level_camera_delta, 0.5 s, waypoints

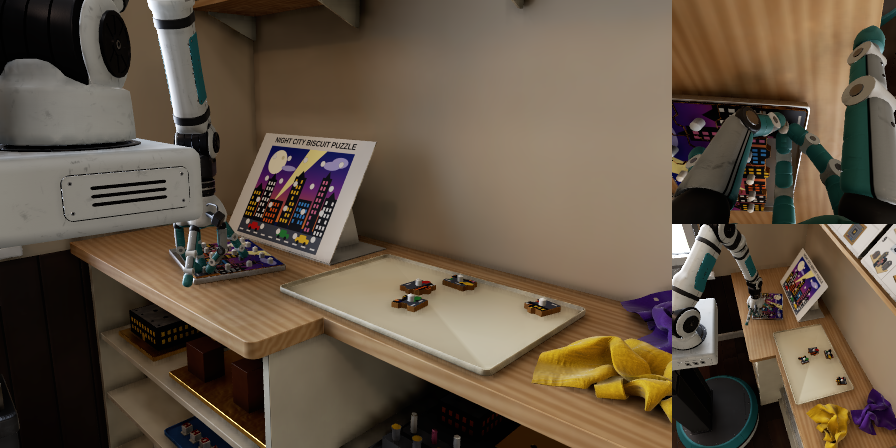R -269 341 1063, 0 100 0, -93 0 38, 7, tips 0 -12 146, 98 -32 141, 7 9 146, -7 9 146, -100 -32 140. Base. Camera 371, 0 23 97, 100 0 0

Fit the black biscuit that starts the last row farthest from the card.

R500501500500499500504t500499500i499500501m501502500r498502500l500500500 B500500500
